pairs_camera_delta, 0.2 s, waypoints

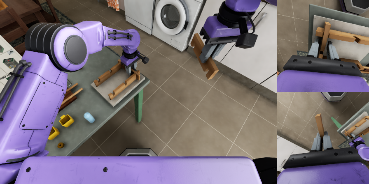R 219 -112 414, 0 50 87, -99 12 -7, 11. L -40 -123 735, -1 50 87, -68 63 -37, 30. Base. Head 0 60. Camera 633, 0 -50 -87

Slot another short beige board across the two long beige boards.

R: position x=+0 y=+0 z=+0 grip=-11 | L: position x=+0 y=-5 z=-11 rotation rx=+0.0 ry=-0.1 rz=+0.0 | base forward=+0 left=+0 turn_left=+0.0
